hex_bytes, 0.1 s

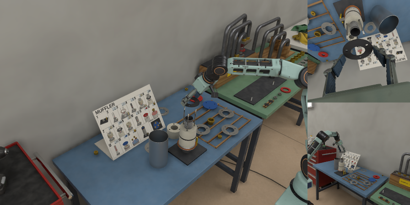R 185 777 1164, -34 86 37, -73 0 -68, 92. Base. Camera 1144, 0 57 82, 100 0 0

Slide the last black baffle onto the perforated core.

84D80A87C7FB7FE8135F3800800800
